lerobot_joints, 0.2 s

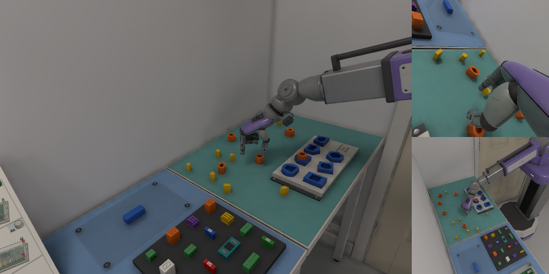R joints -1 71 113 29 -41 -49, 698 88 813, 1 0 -100, 83 55 1, 22, tips 15 19 122, 15 77 123, 7 35 83, -9 31 77, -18 31 68. Torso joints 706. Base. Camera 280 704 1272, 63 -62 -47, -72 -69 -6
{"j1.pos": -1.4, "j2.pos": 71.0, "j3.pos": 113.3, "j4.pos": 28.7, "j5.pos": -41.5, "j6.pos": -48.8, "grip.pos": 24, "thumb_x.pos": 15.0, "thumb_y.pos": 18.8, "thumb_z.pos": 121.8, "index_x.pos": 14.9, "index_y.pos": 76.6, "index_z.pos": 123.3, "middle_x.pos": 6.8, "middle_y.pos": 34.8, "middle_z.pos": 83.2, "ring_x.pos": -8.5, "ring_y.pos": 31.1, "ring_z.pos": 77.5, "little_x.pos": -17.8, "little_y.pos": 31.3, "little_z.pos": 68.5, "t1.pos": 705.7, "forward.pos": 0.0, "left.pos": 0.0, "turn_left.pos": 0.0}

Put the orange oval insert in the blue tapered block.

{"j1.pos": -5.9, "j2.pos": 72.4, "j3.pos": 151.6, "j4.pos": 23.3, "j5.pos": -39.9, "j6.pos": -38.8, "grip.pos": 24, "thumb_x.pos": 14.8, "thumb_y.pos": 18.9, "thumb_z.pos": 121.8, "index_x.pos": 14.6, "index_y.pos": 75.7, "index_z.pos": 123.2, "middle_x.pos": 5.8, "middle_y.pos": 35.8, "middle_z.pos": 86.2, "ring_x.pos": -8.6, "ring_y.pos": 31.0, "ring_z.pos": 77.3, "little_x.pos": -17.8, "little_y.pos": 32.2, "little_z.pos": 70.5, "t1.pos": 705.7, "forward.pos": 0.0, "left.pos": -0.2, "turn_left.pos": 0.0}
